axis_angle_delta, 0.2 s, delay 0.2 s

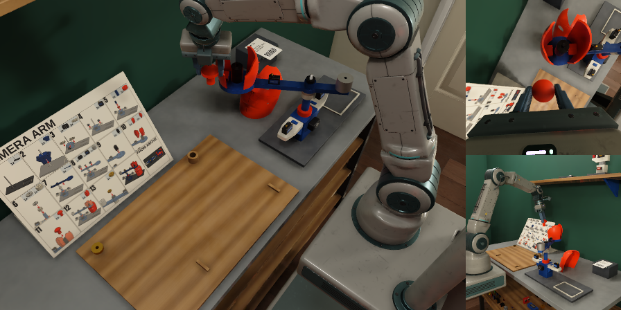R 583 44 315, 14 -21 -97, -84 -55 0, 44. Base. Camera 50 613 946, 39 -49 -78, -78 -63 0

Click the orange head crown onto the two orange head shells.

position: 0.4 -8.7 4.9; rotation: -0.04 0.05 -1.00 1.8; gripper: 3.5
base: 0.0 0.0 0.0
